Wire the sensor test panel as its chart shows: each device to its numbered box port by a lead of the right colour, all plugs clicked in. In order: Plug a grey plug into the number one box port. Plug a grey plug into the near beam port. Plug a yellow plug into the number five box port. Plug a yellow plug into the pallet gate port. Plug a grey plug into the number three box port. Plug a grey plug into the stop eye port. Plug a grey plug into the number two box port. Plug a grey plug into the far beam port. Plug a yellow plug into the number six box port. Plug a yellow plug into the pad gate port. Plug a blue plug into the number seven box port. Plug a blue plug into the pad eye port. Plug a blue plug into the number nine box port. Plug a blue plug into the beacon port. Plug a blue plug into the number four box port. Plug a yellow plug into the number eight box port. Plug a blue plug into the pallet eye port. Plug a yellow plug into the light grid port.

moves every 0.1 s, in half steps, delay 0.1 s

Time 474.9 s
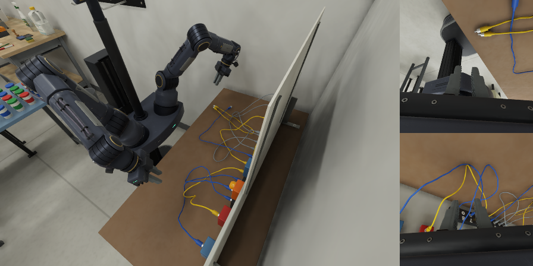C549 R448654323542590509479500598025e377569372 L515675502452587485530500405016e496586461

R413490438497478507500 L495518487498536504500e516540442
R409490436497478507500 L497520486498538504500e510536446
R412492440497478507500 L495520487498536504500e504534448
R411490437497478507500 L494520489500536504500e499528454
R413490438497480507500 L496520488500536504500e495528455
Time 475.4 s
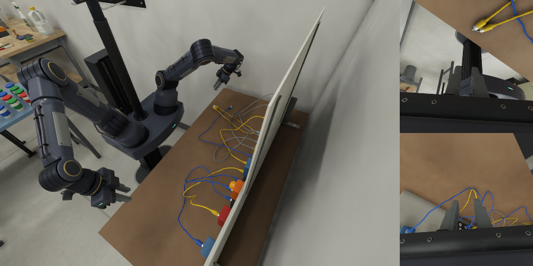C549 R426652308535593514461500592025e381569368 L514680498447585500499500400016e498595447

R412490440497480507500 L496520488500536504500e493532449
R412490440497478507500 L496520488500536504500e490536446
R419492445497480507500 L497520486500538504500e486538444
R429492451496484505500 L499520487502538505500e483530452
R444492462496486505500 L498518488502536505500e479532452
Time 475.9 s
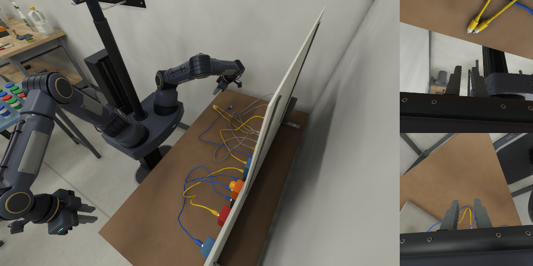C549 R402649291526595517444500583025e388574357 L514686494447581522461500408016e495604433

R454494470497490503500 L498520488503536503500e475536451
R474496485499494502500 L500522489503536503500e474526459
R493498497 L500520489501536503500e471526460
L500520489501536503500e467536454
L501520487503538503500e464530457
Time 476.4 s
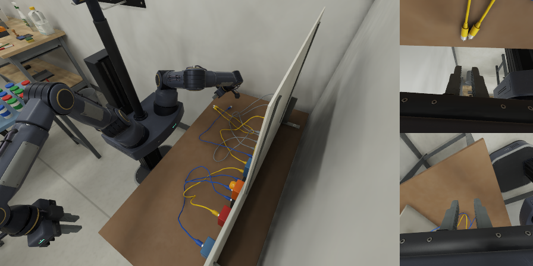C549 R398649287524595518441500580025e389576353 L514692490454579540434500424016e487613420

L501522487503536503500e466520467
L502522490503532503500e469526470
L502524494504522502500e477540471
L501528498502512501500e491534481
L500518500e500516494
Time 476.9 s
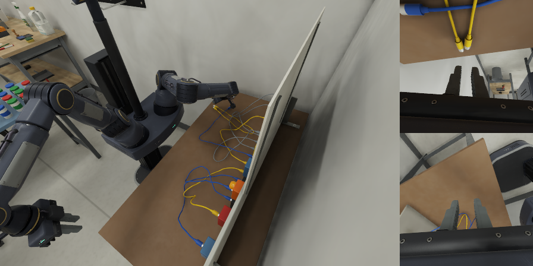C549 R398649287524595518441499581025e389576353 L514698488464577553418500443016e480621412

Le501506498
L499500502
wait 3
R500498504 L501500503
R500498506 L502502505
hold
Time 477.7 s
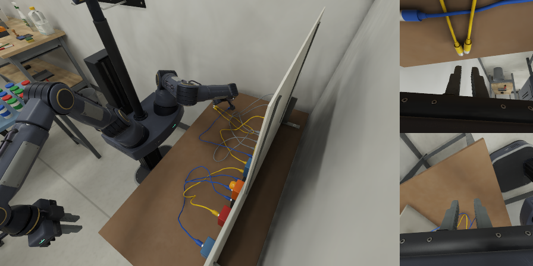C549 R398649287524595518441499581025e389576354 L514699487464577553418500443016e480622412

hold
hold
L503504499493502495500
L504510495489502491500
L506516492481500488500
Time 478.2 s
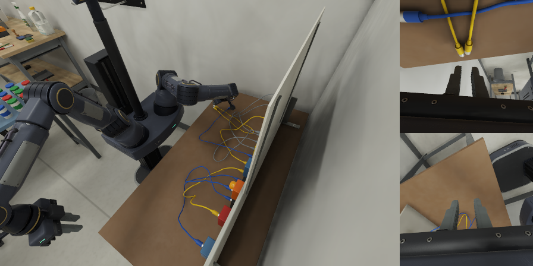C549 R398649288524595518441499581025e389576354 L515700487466579550417500444016e480620413

L507522488475500483500
L511526485470500479500
L511526485472502480500
L509524489476502484500
L506526490481500488500
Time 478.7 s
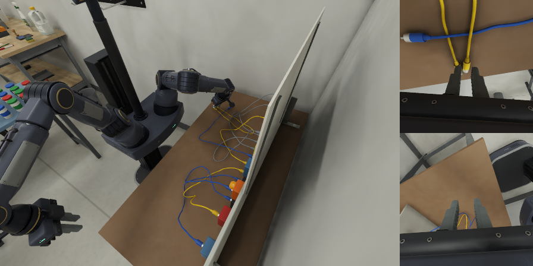C549 R398649288524595518441499581025e389576354 L517707483481593530417500445016e483608421

L504526495490500494500
L500524500
L499516502e508514497
L499506502
L499502502
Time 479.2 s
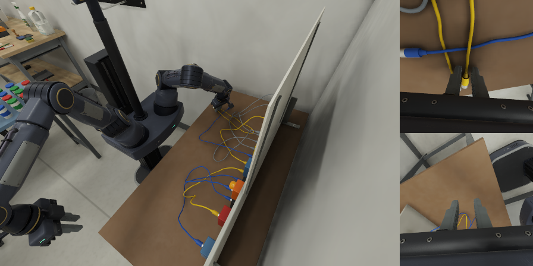C549 R398649288524595518441499581025e389576354 L518713482484596524417500445016e486608423

hold
L499500502498500499484
L499500502
L498500504500500500500
hold
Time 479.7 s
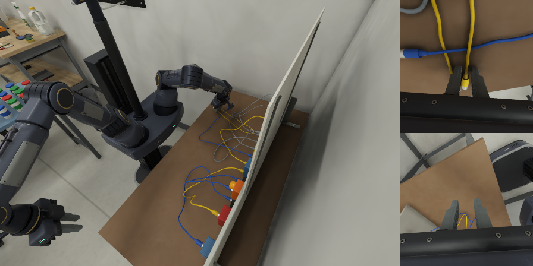C549 R398649288524595518441500581025e389576354 L518713482485596523417500445007e486608423

hold
hold
hold
hold
L496494498500496500500
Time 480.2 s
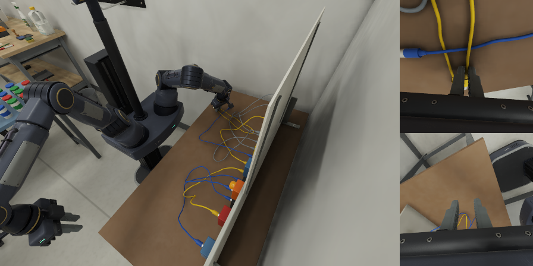C549 R398649288524595518441500581025e389576354 L518713482485596524417500445006e486608423

L493490497500490500500
L491488496502488501500
L493490495502488501500
L493494495501488503500
L493498497499490502500
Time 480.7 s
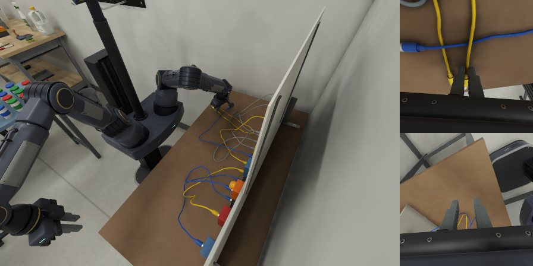C549 R398649288524595518441500581025e389576354 L516710480481596523423500436006e484608421

L493502497500490500500
L493504497500490500500
L493506497500492500500
L494508498500492500500
L494508498501492503500
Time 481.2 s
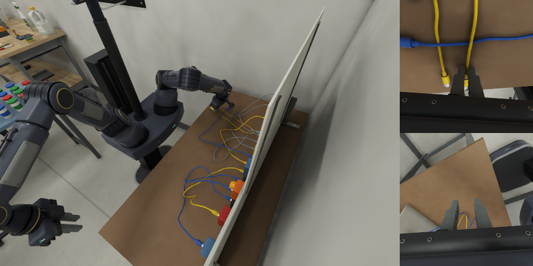C549 R398649288524595518441500581025e389576354 L514712479479595522429500430006e484610420

L496506498501494503500
L497504501500496500500
L497502501498498499510
L499500502500500500509
hold
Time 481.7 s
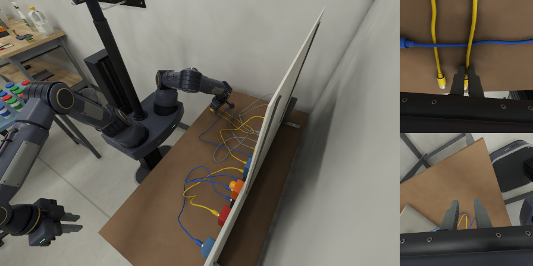C549 R398649288524595518441500581025e389576354 L514713478478595521431500427006e484611420

hold
hold
hold
L499498502
L498484504
